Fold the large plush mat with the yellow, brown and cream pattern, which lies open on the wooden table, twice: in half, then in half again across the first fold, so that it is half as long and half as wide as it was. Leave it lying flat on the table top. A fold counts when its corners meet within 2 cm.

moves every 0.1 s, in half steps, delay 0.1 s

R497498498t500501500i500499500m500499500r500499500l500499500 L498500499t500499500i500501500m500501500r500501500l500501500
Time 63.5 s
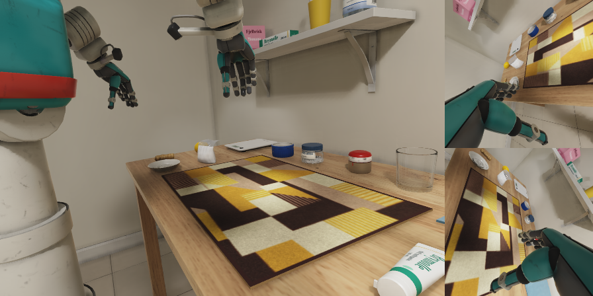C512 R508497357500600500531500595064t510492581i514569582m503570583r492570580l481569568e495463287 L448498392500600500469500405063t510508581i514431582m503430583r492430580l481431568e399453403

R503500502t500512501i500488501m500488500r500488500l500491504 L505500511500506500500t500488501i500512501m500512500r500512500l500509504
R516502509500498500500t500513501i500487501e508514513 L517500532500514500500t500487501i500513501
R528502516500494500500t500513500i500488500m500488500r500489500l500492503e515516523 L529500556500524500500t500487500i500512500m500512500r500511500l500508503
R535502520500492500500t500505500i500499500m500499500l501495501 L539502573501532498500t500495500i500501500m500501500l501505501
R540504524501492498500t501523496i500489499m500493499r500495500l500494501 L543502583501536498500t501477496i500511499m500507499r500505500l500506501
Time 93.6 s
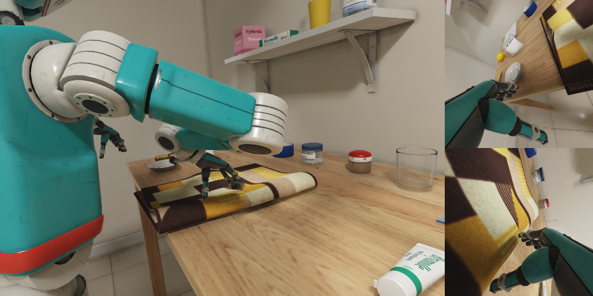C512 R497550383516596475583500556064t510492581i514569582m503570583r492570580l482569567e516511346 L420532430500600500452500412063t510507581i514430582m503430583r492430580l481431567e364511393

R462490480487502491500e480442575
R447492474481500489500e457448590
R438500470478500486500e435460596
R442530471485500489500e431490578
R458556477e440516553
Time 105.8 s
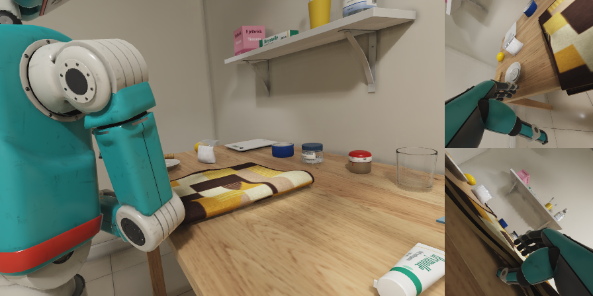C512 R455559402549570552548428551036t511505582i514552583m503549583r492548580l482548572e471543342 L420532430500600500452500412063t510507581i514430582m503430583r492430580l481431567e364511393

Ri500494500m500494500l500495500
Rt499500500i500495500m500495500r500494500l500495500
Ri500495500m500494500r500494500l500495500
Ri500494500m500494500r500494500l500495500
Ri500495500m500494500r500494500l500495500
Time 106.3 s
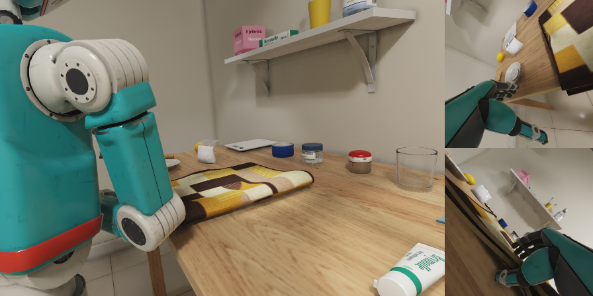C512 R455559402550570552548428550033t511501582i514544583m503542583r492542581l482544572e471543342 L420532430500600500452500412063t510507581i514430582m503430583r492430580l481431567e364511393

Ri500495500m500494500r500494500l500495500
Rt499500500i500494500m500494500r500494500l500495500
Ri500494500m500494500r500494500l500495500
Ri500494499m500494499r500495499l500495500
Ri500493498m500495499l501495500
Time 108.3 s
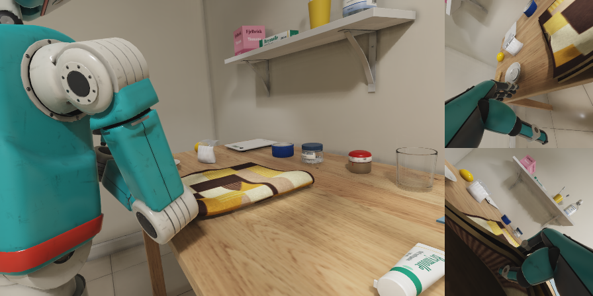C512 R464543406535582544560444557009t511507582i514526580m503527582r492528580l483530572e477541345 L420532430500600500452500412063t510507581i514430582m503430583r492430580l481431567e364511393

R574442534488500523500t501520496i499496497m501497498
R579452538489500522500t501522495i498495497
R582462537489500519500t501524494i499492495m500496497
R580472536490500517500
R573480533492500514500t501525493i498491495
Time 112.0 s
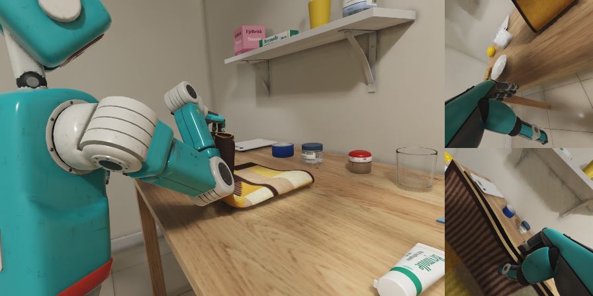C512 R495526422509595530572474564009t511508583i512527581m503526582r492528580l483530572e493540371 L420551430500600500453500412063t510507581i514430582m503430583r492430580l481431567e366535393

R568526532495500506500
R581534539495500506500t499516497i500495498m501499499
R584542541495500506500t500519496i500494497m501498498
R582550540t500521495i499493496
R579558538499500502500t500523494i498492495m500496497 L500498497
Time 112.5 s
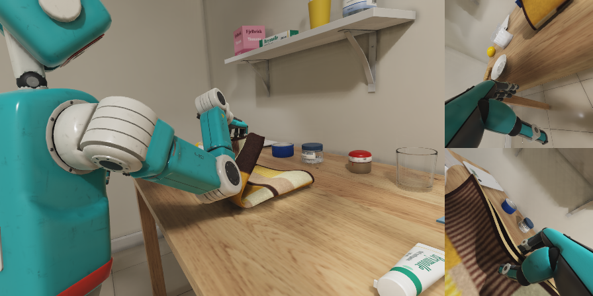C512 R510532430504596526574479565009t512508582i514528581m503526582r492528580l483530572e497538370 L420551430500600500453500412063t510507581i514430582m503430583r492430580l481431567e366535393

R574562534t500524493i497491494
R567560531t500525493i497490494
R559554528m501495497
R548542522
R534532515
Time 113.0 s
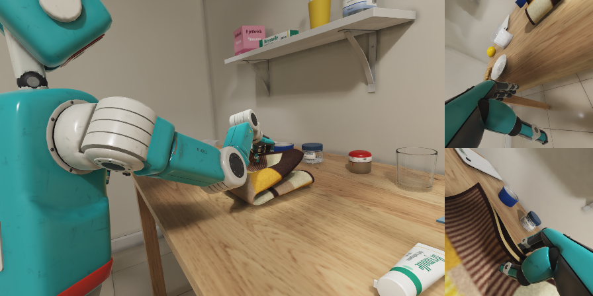C512 R529548440502597525574482565008t512510582i514528581m503527582r492528580l483530572e499534371 L420551430500600500453500412063t510507581i514430582m503430583r492430580l481431567e366535393

R518518506t500521495i498491495m501496498
Rt499514498i498493497m501498499
Rt498513498i498494497
Rt498512498
Rt498515497
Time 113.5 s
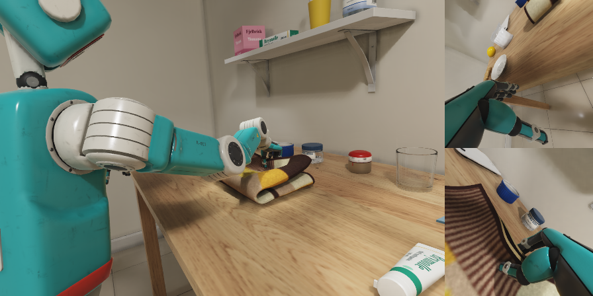C512 R536553443503597525574481565009t513510582i515530582m503528583r492528580l483530572e499530374 L420551430500600500453500412063t510507581i514430582m503430583r492430580l481431567e366535393

Rt498517497i496493497m499497498
Rt498519496i496492496m499496498
Rt499521495i496491495m499496497
Ri497490495
Rt498515497i498493496m500498498
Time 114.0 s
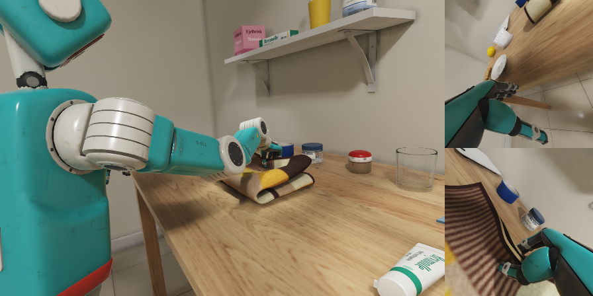C512 R536553443503597525574481565009t513510582i515529582m504527583r492528580l483530572e499530374 L420551430500600500453500412063t510507581i514430582m503430583r492430580l481431567e366535393

Rt498512498i499494497m500498499
hold
Ri498493497
hold
R497498498t498516497i496492496m500497498
R491498499t498518496i496492496m500496498
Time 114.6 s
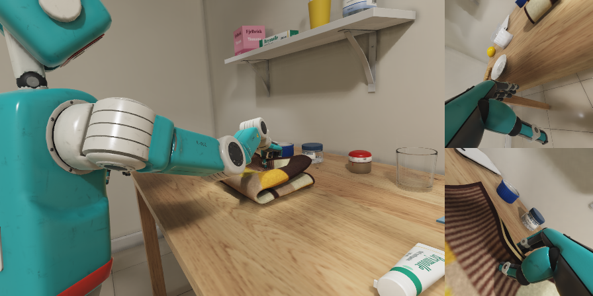C512 R536554443503597525574481565009t513510582i516530582m504528583r492528580l483530572e499530374 L420551430500600500453500412063t510507581i514430582m503430583r492430580l481431567e366535393

R485500497t498519496
R488500496t498513498i499500500m499502500r499508502l497506502
Rt497501500i501516503m499522503r497520502l497518502
Rt497492500i500525502m500529501r499529500l498526500
Rt497489500i499525500m500527500r501522499l501524498
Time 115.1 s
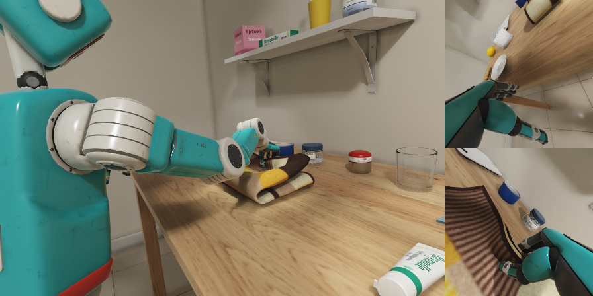C512 R534554443503597525574481565009t513511582i515531582m502529583r491532581l481533573e499531373 L420551430500600500453500412063t510507581i514430582m503430583r492430580l481431567e366535393

R496498495502500501500t498489499i498521496m501514497r501514498l502515497
Rt499495499i498517493m501507498r502506499l501508498
Rt500499500i499508497r501503499l501504499
Ri500501501m500502500
Ri501496502
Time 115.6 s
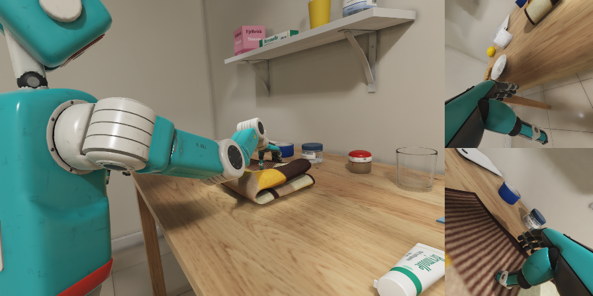C512 R534554444502597525574481565050t510501582i513564580m503559583r491559581l482559572e499531373 L420551430500600500453500412063t510507581i514430582m503430583r492430580l481431567e366535393

R501496496501500498500i501496502
R508490499503500492500
R514482501508500486500t500494500i500505501m500506500r500507500l500505498
R515460493510500483500t500490499i500509499m500510500r500508500l500506497
R511438481509500484500i500508499r500507500l500506497
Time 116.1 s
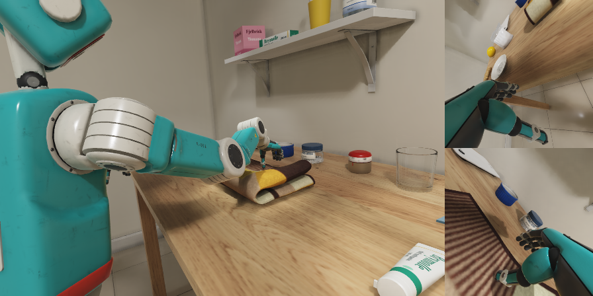C512 R535552444506596527573478564049t510502582i514560583m503560583r492560580l482561571e499531373 L420551430500600500453500412063t510507581i514430582m503430583r492430580l481431567e366535393

R505432462504502491500r500505500l499505497
R503440441495504496500l499504498
R510464421486510499500
R519488410480516500500
R523500410479516502500
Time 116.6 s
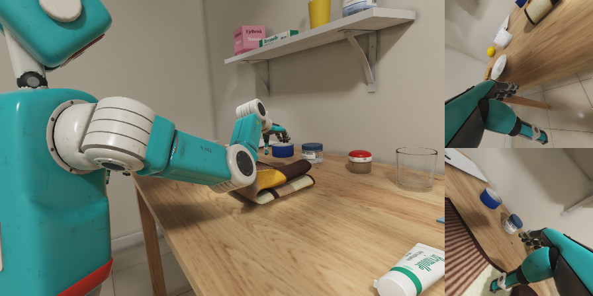C512 R538538433515595527573471562064t510492581i514570582m503570583r492570580l482568568e504534367 L420551430500600500453500412063t510507581i514430582m503430583r492430580l481431567e366535393

R525504422482514502500
R522512439487508501500
R517518456
R510514475
hold
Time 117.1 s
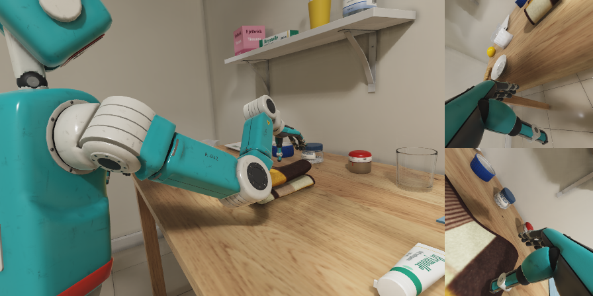C512 R544541415517598512579479558064t510492581i514570582m503570583r492570580l481569568e509538357 L420551430500600500453500412063t510507581i514430582m503430583r492430580l481431567e366535393

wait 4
R497498498
hold
R497500498
hold
hold
hold
R498520499
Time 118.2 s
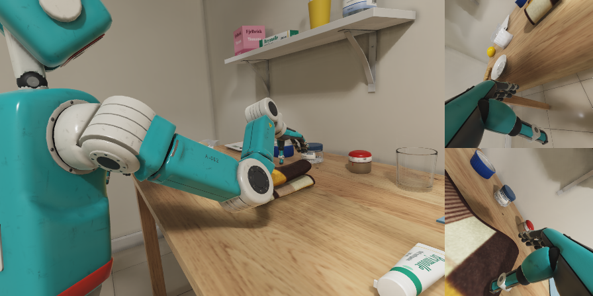C512 R545541414517598512579479558064t510492581i514570582m503570583r492570580l481569568e509538356 L420551430500600500453500412063t510507581i514430582m503430583r492430580l481431567e366535393

R500544500
R501556498
R500554497
R500546497
R498536499
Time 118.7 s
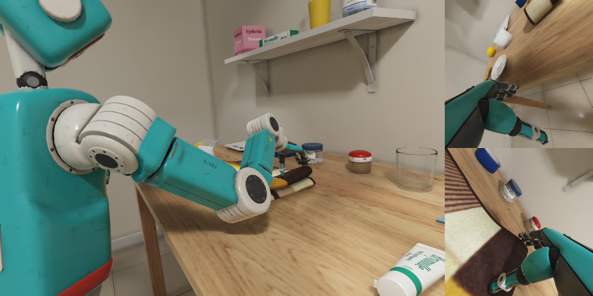C512 R545552414517598512579479558064t510492581i514570582m503570583r492570580l481569568e507542353 L420551430500600500453500412063t510507581i514430582m503430583r492430580l481431567e366535393

R498520499
R497504498
R493472493t501501500
R482442487500500500500e513484502
R463438476495500506500t502499500
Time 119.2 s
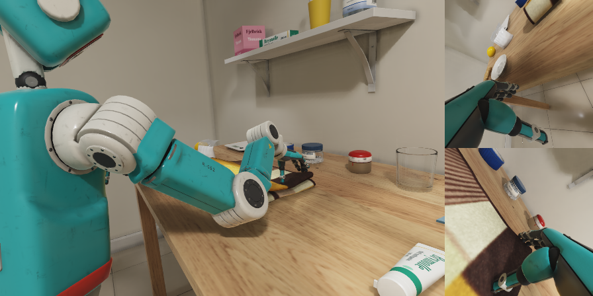C512 R544554414516598512579480558064t509493581i514570582m503570583r492570580l481569568e506543353 L420551430500600500453500412063t510507581i514430582m503430583r492430580l481431567e366536394

R447458464488500516500
R436478459484500523500t500499500
R434496457484500523500
R444530465489500515500
R460560473495500506500
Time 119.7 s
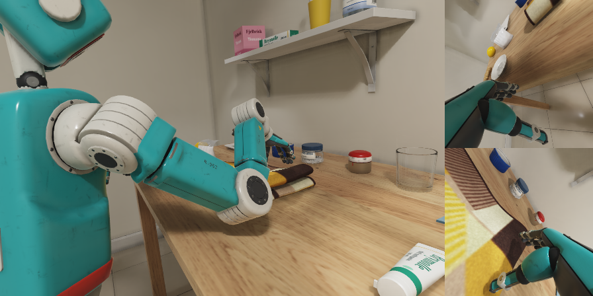C512 R531545406503600502580496559064t510492581i514570582m503570583r492570580l481569568e507542352 L420551430500600500453500412063t510507581i514430582m503430583r492430580l481431567e366535393

R479560485
R492542494
R497522498
hold
hold
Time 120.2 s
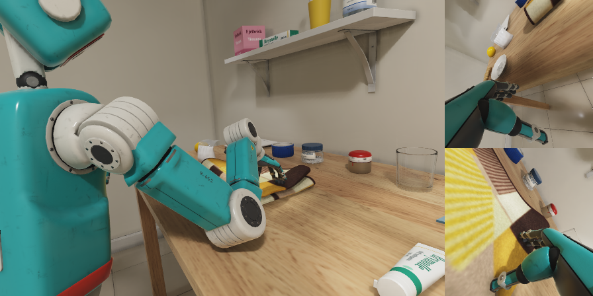C512 R526556403500600500581500559064t510493581i514570582m502571582r492570580l481569568e503549346 L420551430500600500453500412063t510507581i514430582m503430583r492430580l481431567e366535393

hold
R479484515500484500500
R461464533500470500500m500498500
R453458540500462500500t501498499
R456462537500462500500
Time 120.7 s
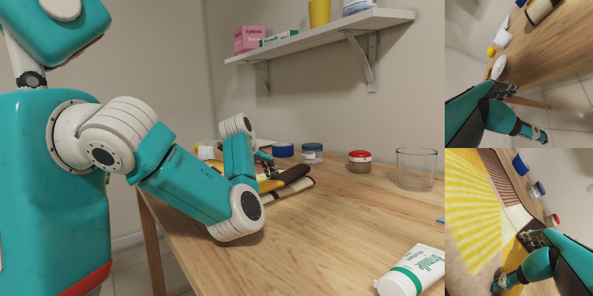C512 R522553406500600500574500567064t509493581i514570582m502570583r492570580l481569568e504547349 L420551430500600500453500412063t510507581i514430582m503430583r492430580l481431567e366535393

R460468531500462500500t501500500m500501500
R463474527500462500500
R468482524500462500500
R472486522500462500500
R478490516502464501500
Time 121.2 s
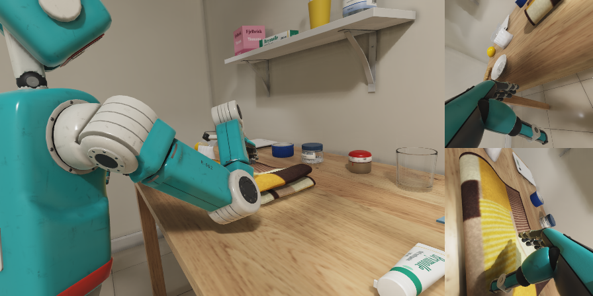C512 R511545415500600500544500590064t510492581i514570582m502570582r492570580l481569568e503543357 L420551430500600500453500412063t510507581i514430582m503430583r492430580l481431567e366535393

R482492514502464501500
R487496508500462500500
R491504506500464500500
R496534502500474500500
R498562499500486500500
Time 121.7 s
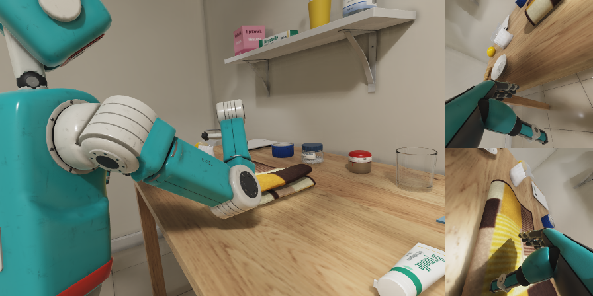C512 R508545418500600500516500599064t510492581i514570582m502570582r492570580l481569568e504542359 L420551430500600500453500412063t510507581i514430582m503430583r492430580l481431567e366535393

R501562498
R504542498
R503520500
R502502501
R493464513t498501500
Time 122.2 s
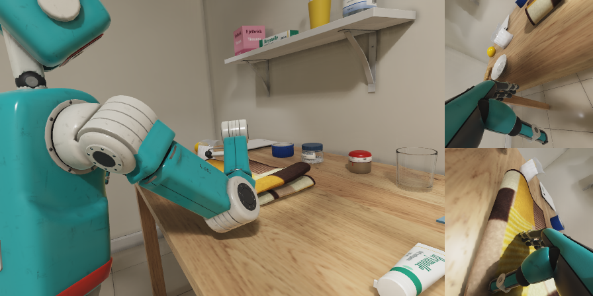C512 R508556419500600500510500600064t511491581i514569582m503570582r492570580l481569568e502546354 L420551430500600500453500412063t510507581i514430582m503430583r492430580l481431567e366535393

R484432528500498500500
R468436551500486500500
R455462569500472500500
R447482580502466501500t501500500
R447496583502466501500
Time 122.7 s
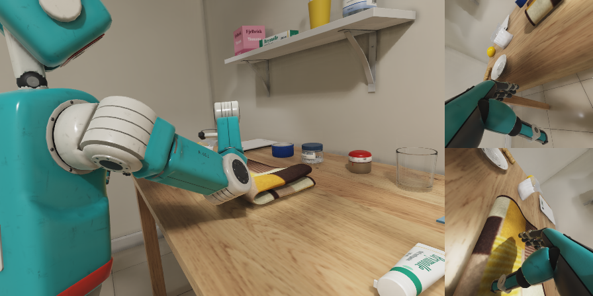C512 R501545431500600499496501600064t509492581i514569582m503570582r492570580l481569568e501538367 L420551430500600500453500412063t510507581i514430582m503430583r492430580l481431567e366535393

R454530570501478498500
R464560553
R483562530
R499544509502500501500
R504522498
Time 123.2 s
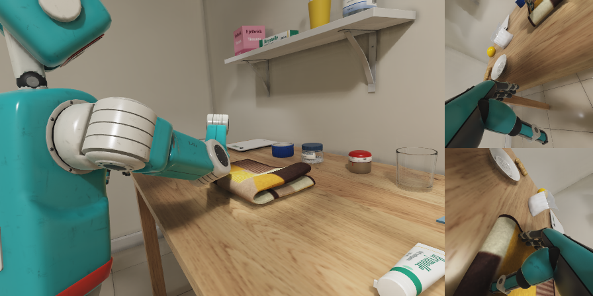C512 R492555446500600500484500599064t510491581i514569582m503570582r492570580l481569568e491532377 L420551430500600500453500412063t510507581i514430582m503430583r492430580l481431567e366535393

R502510497
Rt499502501
Ri500502500
hold
Rt499503501i500503499m500500501
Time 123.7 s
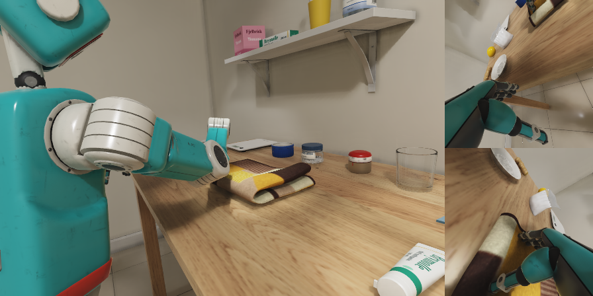C512 R493556446500600501484499599064t511491581i514568583m503570582r492570580l481569568e491532377 L420551430500600500453500412063t510507581i514430582m503430583r492430580l481431567e366535393

Rt498503501
R501492496
R501470496i499504499
R501446496498502499500t498503501
R499426494500506500500m500500499
R489422487500516500500t501500500i500501500
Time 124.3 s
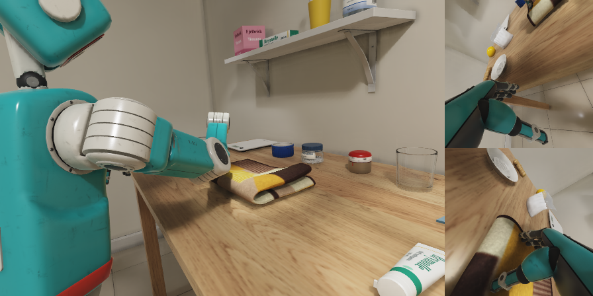C512 R493551446500600500484500599064t509493582i514570582m503570583r492570580l481569568e492530378 L420551430500600500453500412063t510507581i514430582m503430583r492430580l481431567e366535394

R478430476500526500500i501500500e505486504
R461442462500530500500t501498499i501499500e504498498
R448452450500532500500e500506497
R439464444499530502500e500506497
R440476447499526502500e498504499
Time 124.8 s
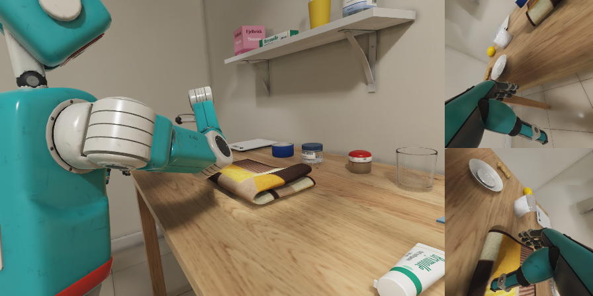C512 R485534440500600500505500600064t510493581i514569582m503570582r492570580l481569568e493528378 L420551430500600500453500412063t510507581i514430582m503430583r492430580l481431567e366535393

R448486452499520502500e500502500
R459494461500514500500e499502502
R473498473500510500500
R488498486
hold
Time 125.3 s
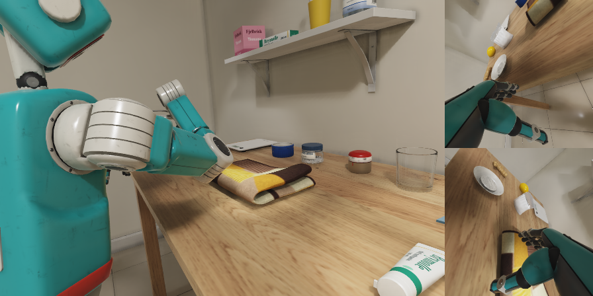C512 R473531429500600500522500598064t510492581i514570582m503570582r492570580l481569568e493529378 L420551430500600500453500412063t510507581i514430582m503430583r492430580l481431567e366536393

hold
hold
hold
hold
hold
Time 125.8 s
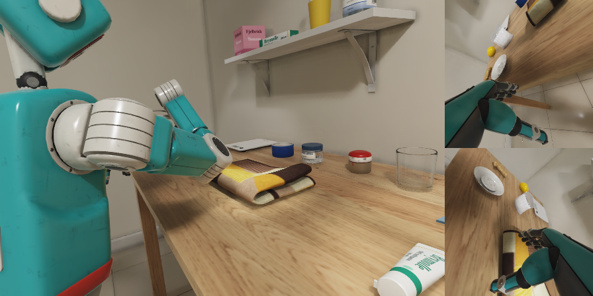C512 R473531429500600499523501597064t510492581i514570582m503570582r492570580l481569568e492529378 L420551430500600500453500412063t510507581i514430582m503430583r492430580l481431567e366536393

R502500497
hold
hold
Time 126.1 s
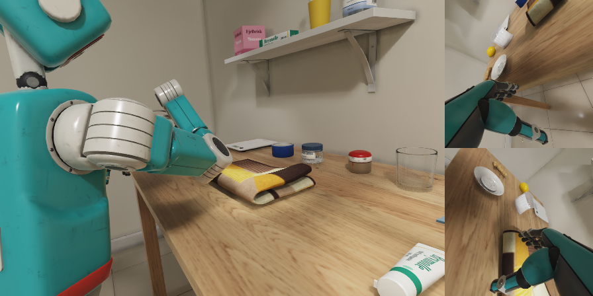C512 R473531429500600499523501597064t510492581i514570582m503570582r492570580l481569568e492530378 L420551430500600500453500412063t510507581i514430582m503430583r492430580l481431567e366536393

hold
hold
hold
hold
hold
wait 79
done
